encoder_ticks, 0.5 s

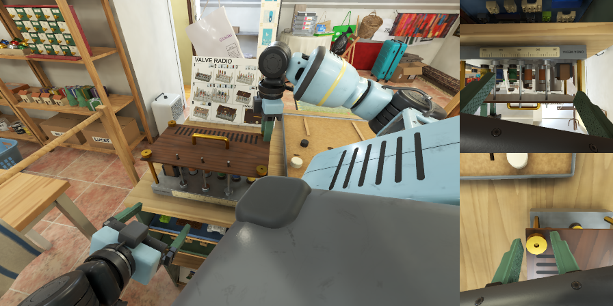R joints -17 82 59 112 90 -107 -21, 348 -535 1004, -1 -1 -100, -60 80 0, 38. L joints 105 14 -99 116 -157 39 -130, 412 -169 954, 33 -83 -45, 94 26 20, 110. Torso joints 417. Base. Head -55 40. Camera 157 -70 1334, 44 -63 -64, -82 -57 0
1850,2986,2715,3318,3076,828,1810,38,3244,2213,923,3369,258,2494,572,110,417,0,0,2048,1422,2502

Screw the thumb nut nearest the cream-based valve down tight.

1757,2993,2822,3319,3093,827,1810,38,3265,2212,929,3378,270,2503,573,110,410,0,0,2048,1423,2502
